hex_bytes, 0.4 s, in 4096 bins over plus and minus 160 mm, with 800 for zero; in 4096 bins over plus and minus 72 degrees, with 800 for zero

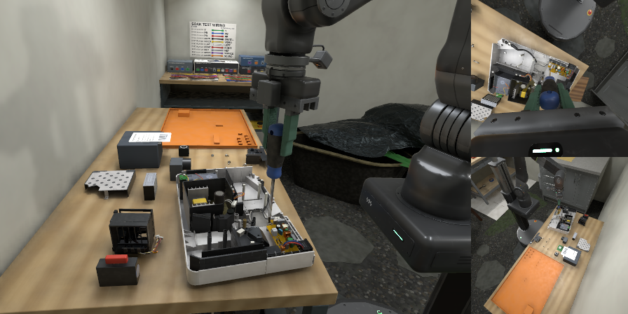R 83 184 469, 0 100 -2, 64 -2 -77, 32. Camera 379, 2 41 91, 100 -5 0

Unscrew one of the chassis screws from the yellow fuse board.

7F78328088258037CAFFF
